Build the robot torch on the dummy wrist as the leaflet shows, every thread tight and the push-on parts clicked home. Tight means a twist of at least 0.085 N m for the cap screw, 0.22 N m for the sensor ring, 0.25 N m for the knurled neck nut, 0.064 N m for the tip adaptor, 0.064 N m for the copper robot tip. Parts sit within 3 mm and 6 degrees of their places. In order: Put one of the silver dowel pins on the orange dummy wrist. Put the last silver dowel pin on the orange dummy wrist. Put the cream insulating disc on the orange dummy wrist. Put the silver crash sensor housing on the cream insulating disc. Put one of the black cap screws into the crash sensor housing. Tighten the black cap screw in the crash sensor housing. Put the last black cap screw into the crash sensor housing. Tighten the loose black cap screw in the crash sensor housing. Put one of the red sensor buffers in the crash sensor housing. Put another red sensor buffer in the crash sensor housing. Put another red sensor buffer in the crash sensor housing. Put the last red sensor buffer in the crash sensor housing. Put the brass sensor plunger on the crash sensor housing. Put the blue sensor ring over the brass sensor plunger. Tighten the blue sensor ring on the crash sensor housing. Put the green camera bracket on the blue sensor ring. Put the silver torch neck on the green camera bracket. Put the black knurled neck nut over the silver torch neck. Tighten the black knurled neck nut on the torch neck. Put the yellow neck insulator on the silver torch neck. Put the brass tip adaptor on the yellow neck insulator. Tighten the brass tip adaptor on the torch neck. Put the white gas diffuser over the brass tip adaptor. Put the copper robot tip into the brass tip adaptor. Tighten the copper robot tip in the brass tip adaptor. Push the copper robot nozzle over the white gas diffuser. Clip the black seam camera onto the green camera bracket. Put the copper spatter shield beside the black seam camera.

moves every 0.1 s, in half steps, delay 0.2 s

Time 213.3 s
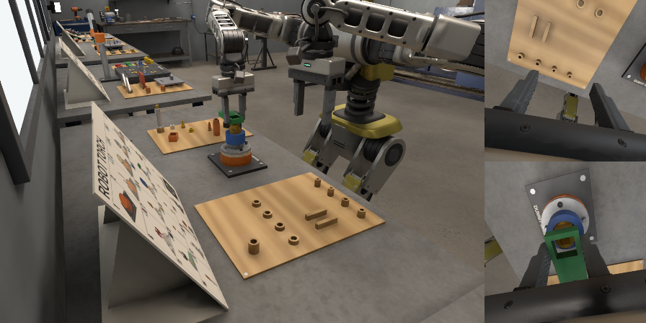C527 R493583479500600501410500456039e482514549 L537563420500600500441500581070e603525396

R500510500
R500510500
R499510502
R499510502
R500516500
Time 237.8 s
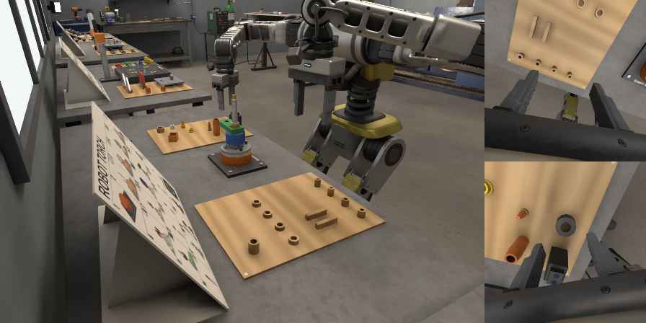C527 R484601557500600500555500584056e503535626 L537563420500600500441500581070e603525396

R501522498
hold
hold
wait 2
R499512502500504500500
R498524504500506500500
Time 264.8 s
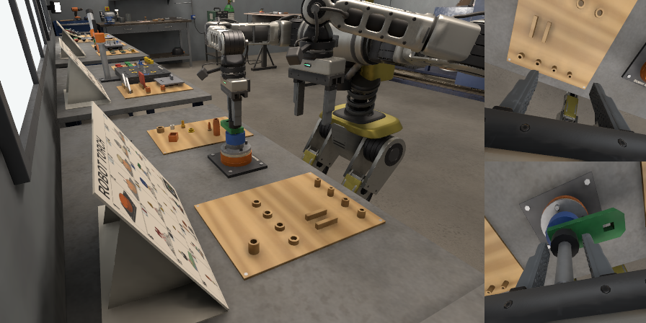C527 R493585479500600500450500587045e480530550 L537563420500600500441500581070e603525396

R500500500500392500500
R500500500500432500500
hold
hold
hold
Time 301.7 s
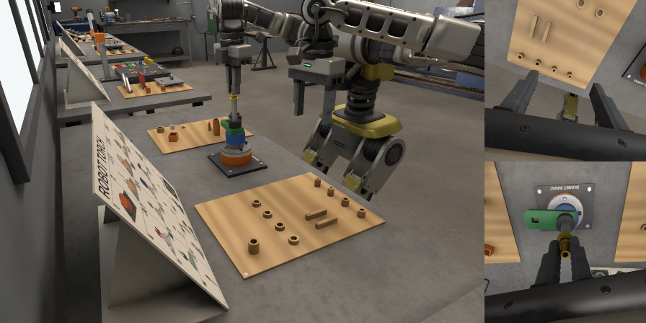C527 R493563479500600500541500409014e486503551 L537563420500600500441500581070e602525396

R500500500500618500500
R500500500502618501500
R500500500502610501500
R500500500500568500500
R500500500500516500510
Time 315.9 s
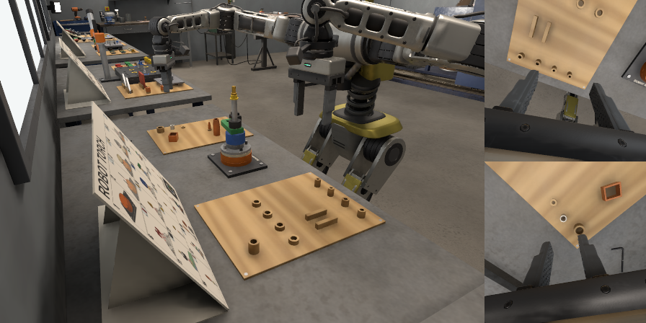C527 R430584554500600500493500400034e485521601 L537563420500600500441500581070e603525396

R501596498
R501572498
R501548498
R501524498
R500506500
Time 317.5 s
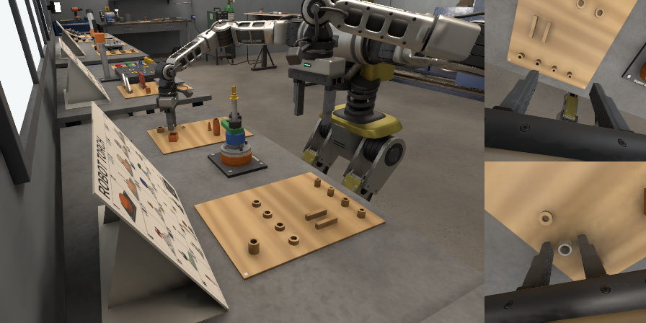C527 R430616555500600500493500400034e482533597 L537563420500600500441500581070e602525396

hold
hold
hold
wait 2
R506484494
R514466483
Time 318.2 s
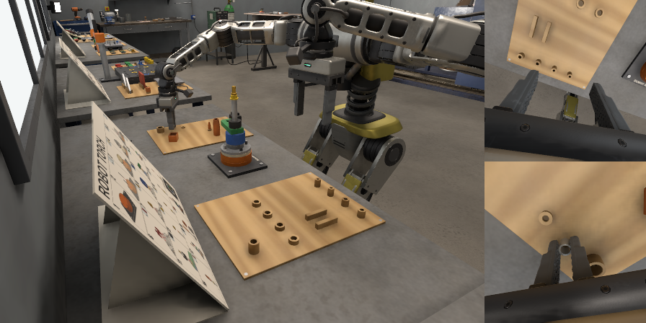C527 R430615555500600500493500400015e482533597 L537563420500600500441500581070e602525396

R530452462
R547446444
R557442431
R560438424e496462482
R564436421
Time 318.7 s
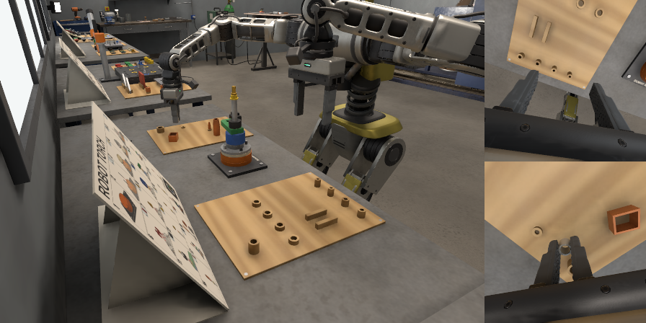C527 R440603543499600500493500400015e483527597 L537563420500600500441500581070e602525396

R563436423
R563436423
R564436421
R564436421
R564436421
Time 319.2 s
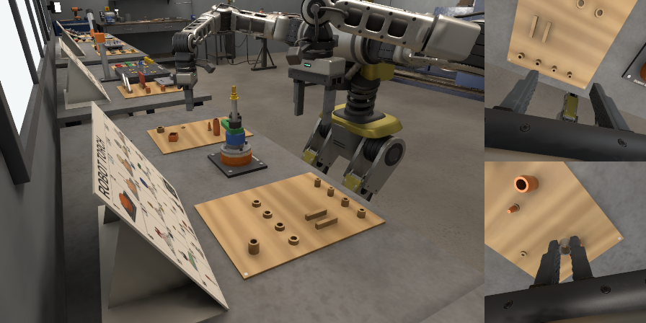C527 R457585522499600500493500400015e481517589 L537563420500600500441500581070e602525396

R563436423e501458441
R563434423e505456437
R563434423e507460433
R561436422e511462431
R561436422
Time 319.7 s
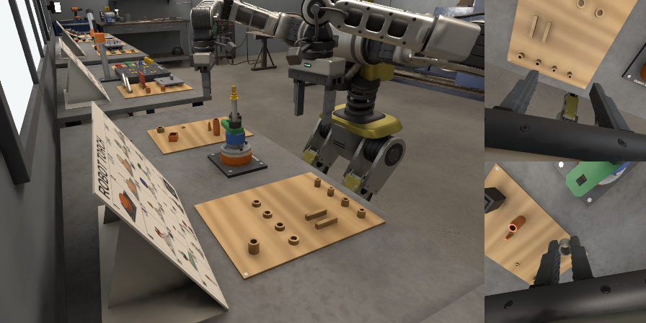C527 R475567501500600500493500400015e482506572 L537563420500600500441500581070e602525396

R563438423
R558450429
R550466438
R530496462
R513522484
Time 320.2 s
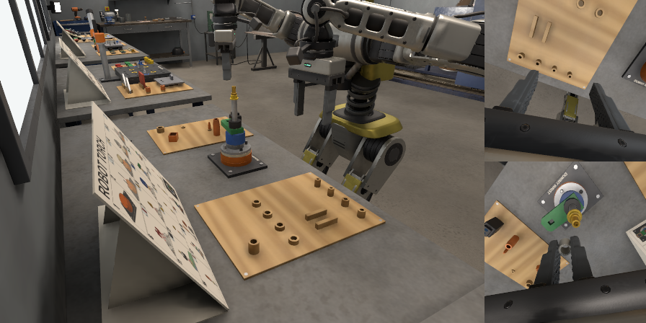C527 R492552481500600501494501400015e488498553 L537563420500600500441500581070e603525396

R502522496
hold
hold
hold
R499506502
R499510502
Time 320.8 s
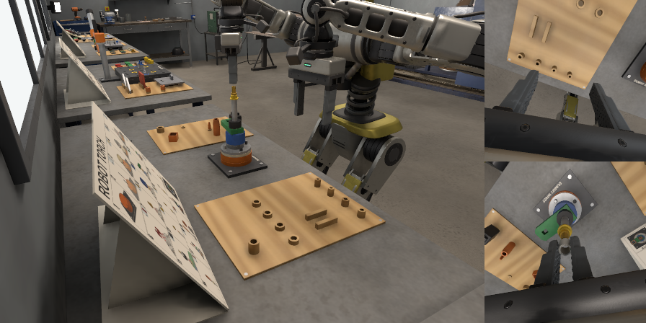C527 R493555479500600500494500400015e488499551 L537563420500600500441500581070e603525396

R500512500
R500510500
R500510500
R500512500
R500512500
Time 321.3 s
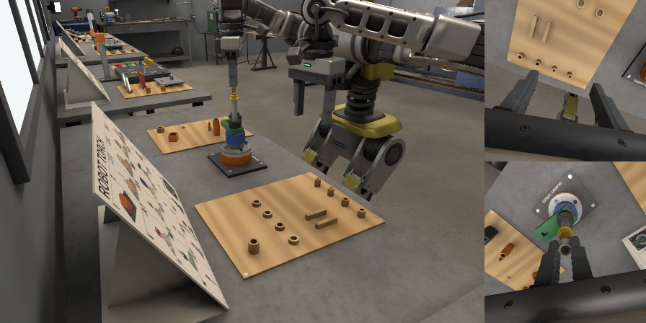C527 R493558479500600500494500400015e487500551 L537563420500600500441500581070e603525396

R500512500
R500510500
R500510500
R500508500
hold
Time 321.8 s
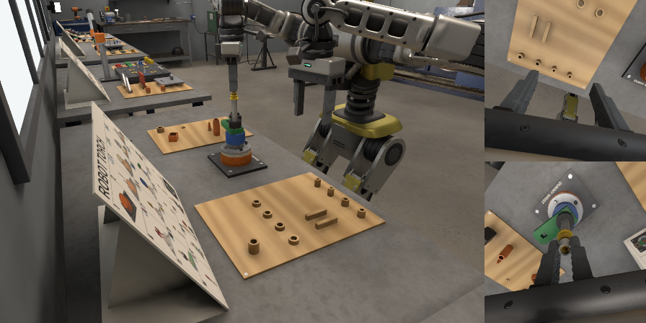C527 R493561479500600500493500400015e486502551 L537563420500600500441500581070e603525396

hold
R500500500
hold
R500500500500500500515
hold
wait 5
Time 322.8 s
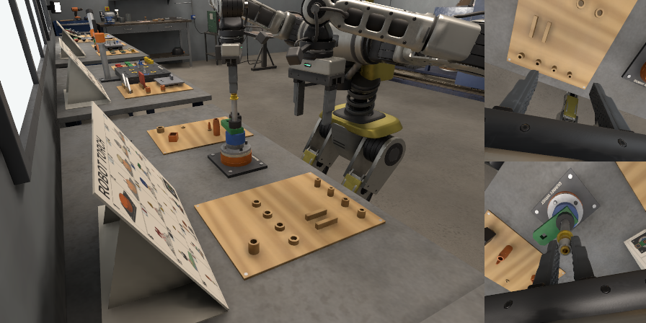C527 R493562479500600500493500400030e486502551 L537563420500600500441500581070e603525396

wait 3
R500480500
R499454502500500500497
R499430506500498500500
R494422515500488500500
R483458548500458500500
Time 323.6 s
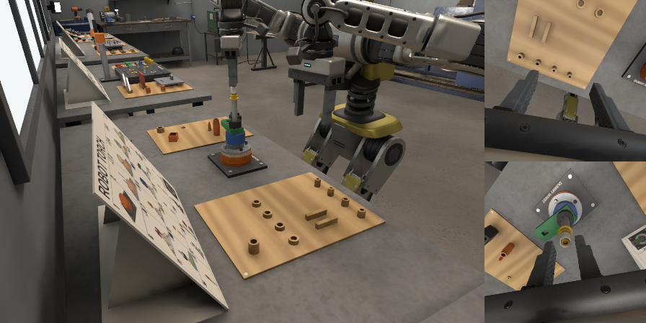C527 R493553480500600500494500400027e488498551 L537563420500600500441500581070e603525396

R470506584500426500500
R461534604501410498500
R460538610501404498500e479544607
R460538610500402500500e492542610
R460538610500402500500
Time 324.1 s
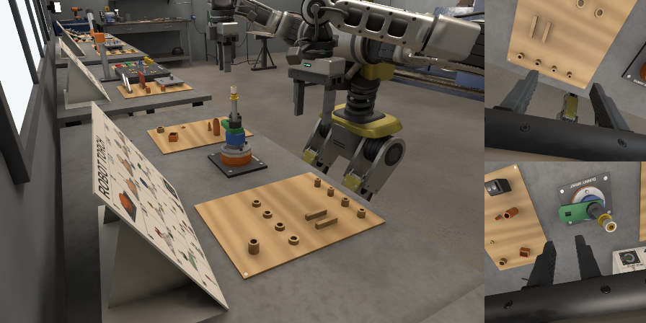C527 R485553501500600500557500418027e483504573 L537563420500600500441500581070e603525396

R460540610502402501500
R460540610502402501500
R461538611503404499500
R462540607501406498500
R466556591500414500500e537536573
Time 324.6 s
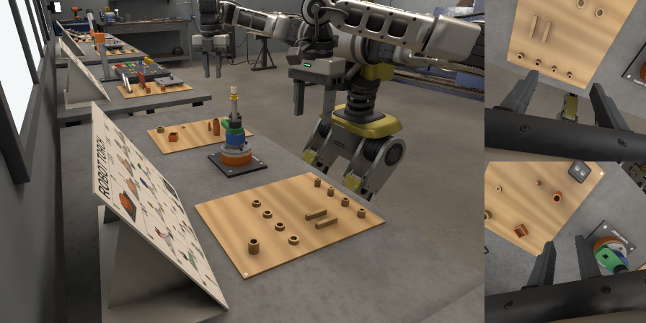C527 R473563532500600500600500495027e486518602 L537563420500600500441500581070e603525396

R475576571502430501500
R486598542502460501500
R492614518
R497610505
R500596500
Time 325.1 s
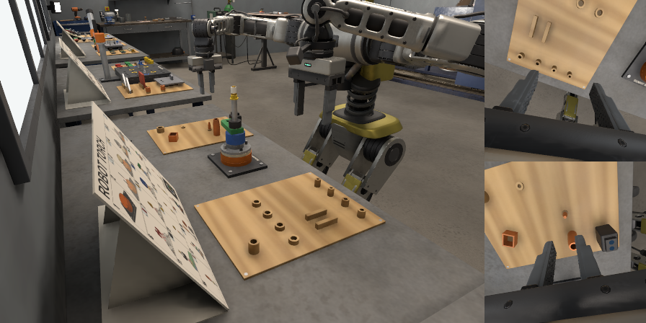C527 R467586548500600500590500545027e493528615 L537563420500600500441500581070e603525396

R501572498
R500548500
R500524500
hold
hold
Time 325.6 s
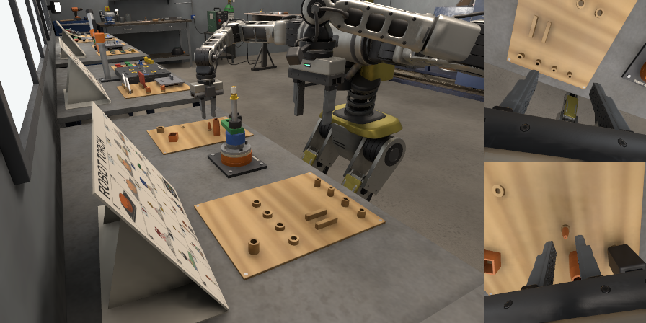C527 R467604548500600501590500544027e492534614 L537563420500600500441500581070e603525396

hold
R500522500e498500499
R501542503e497508496
R501548503e495510493
R499542502
R499524502
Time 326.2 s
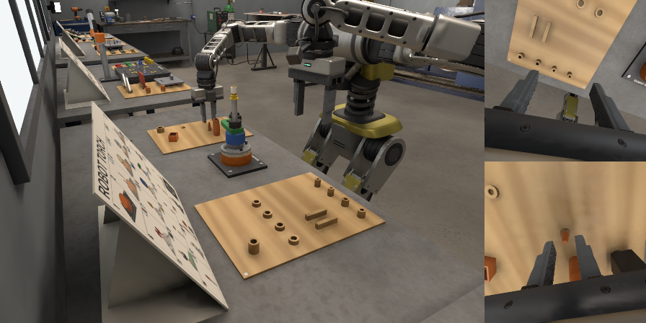C527 R467610548500600501590500544027e491535613 L537563420500600500441500581070e602525396

R500508500
R500500500
hold
R500500500498500499473
hold
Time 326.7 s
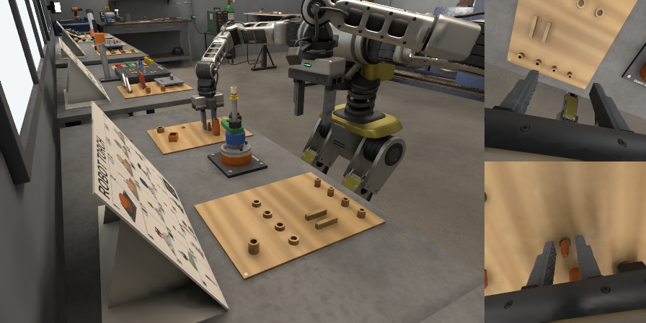C527 R467614549500600500590500544027e491536612 L537563420500600500441500581070e603525396

hold
hold
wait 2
R500478500
R501456498500496500500
R505434487500486500500
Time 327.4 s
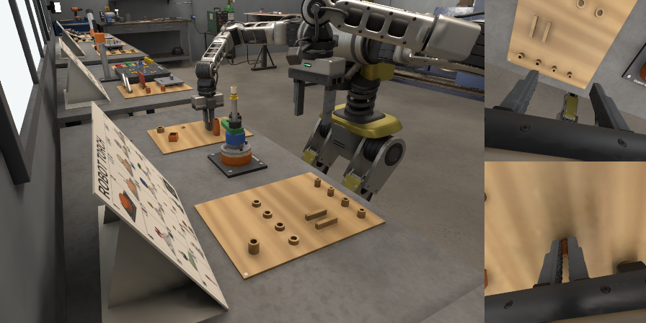C527 R467613548500600500590500544009e491535613 L537563420500600500441500581070e603525396

R511422472500472500500
R519422442502446501500
R528426420502422501500
R532428408501412498500e461468430
R535428407501410498500e464460421
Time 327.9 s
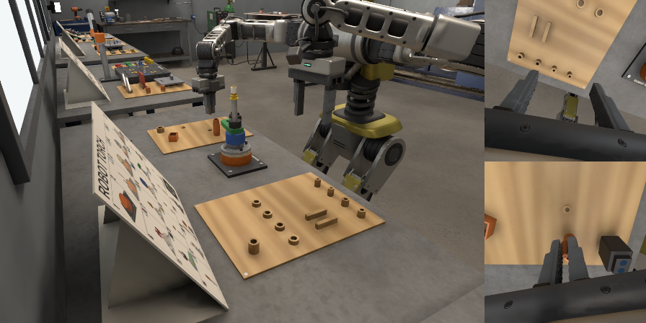C527 R471593537499600500565500576009e487530607 L537563420500600500441500581070e603525396

R532428408500410500500
R532430408500410500500
R532428408500412500500
R534428409500412500500
R534428409498410499500
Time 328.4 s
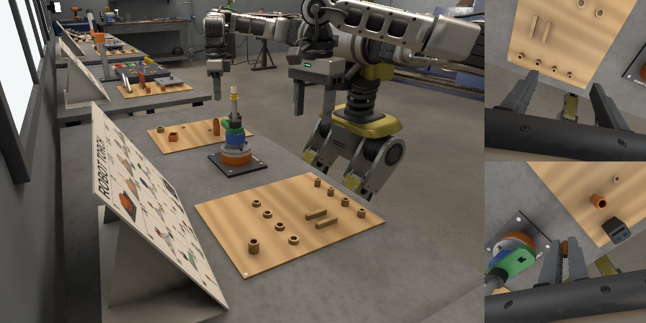C527 R481573512500600501485499599009e480520583 L537563420500600500441500581070e602525396

R532430408498410499500e503466403
R532430408500410500500e511464406
R532434413500414500500
R527454426500428500500
R520478443500444500500
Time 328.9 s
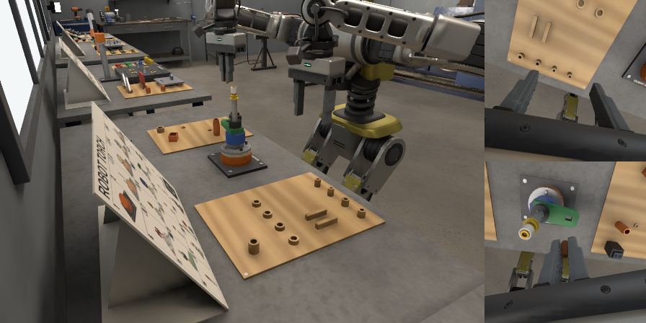C527 R490554487500600500416500555009e481511557 L537563420500600500441500581070e602525396

R510506469499468502500
R503526490
R500524500498498499500
hold
hold
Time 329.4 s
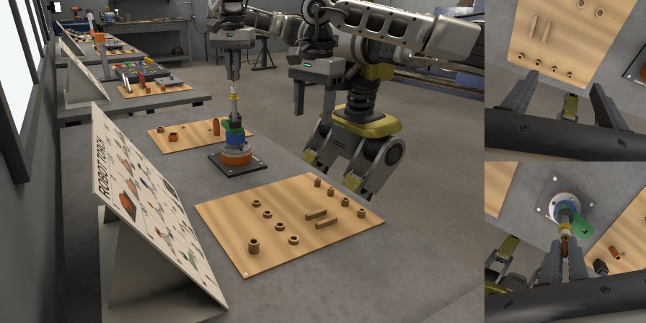C527 R493555479500600500405500530009e483512549 L537563420500600500441500581070e602525396

hold
R499502502
R499506502
R500510500
R500510500
R500508500
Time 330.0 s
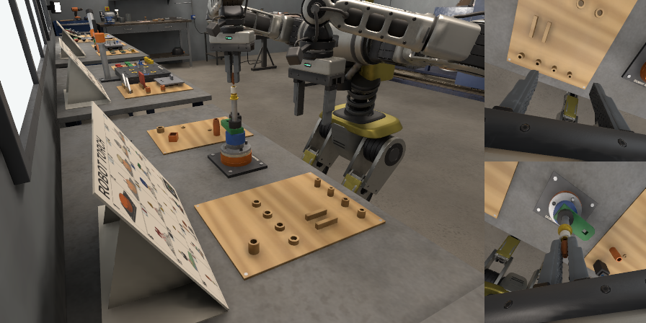C527 R493556479500600500405500530009e483513549 L537563420500600500441500581070e603525396

hold
hold
R500502500500550500500
R500502500500600500500
R500502500500618500500e505480503
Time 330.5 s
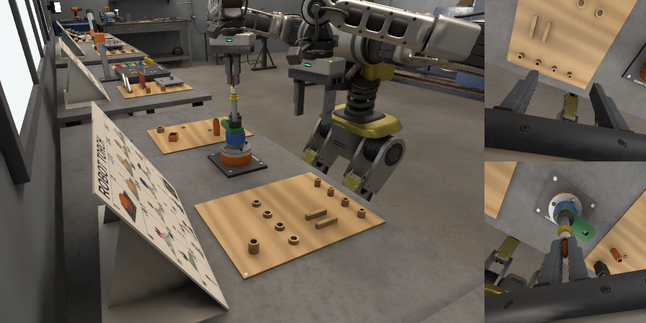C527 R493557479500600500410500544009e483513550 L537563420500600500441500581070e603525396

R500502500500618500500
R500502500500618500500
R500502500500618500500
R500502500500620500500e506480501
R500502500500618500500
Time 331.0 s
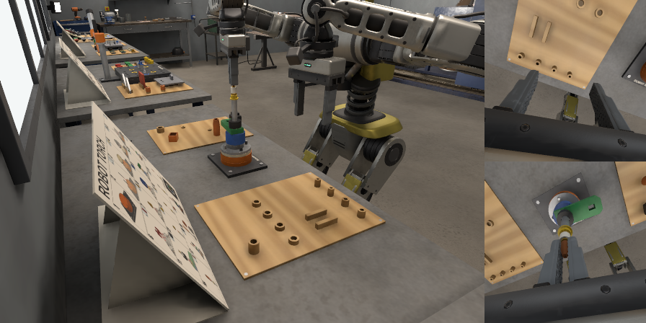C527 R493557479500600500500500600009e484509550 L537563420500600500441500581070e603525396

R500502500500618500500
R500502500500618500500
R500502500500618500500e511476501
R498502499500618500500
R500502500500618500500
